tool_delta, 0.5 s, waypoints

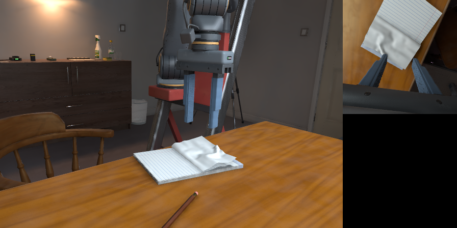R 77 179 665, 0 100 -1, -76 0 65, 61. Camera 264, 1 24 97, 100 -3 0

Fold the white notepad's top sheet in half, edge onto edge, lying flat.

R477501530500500546486
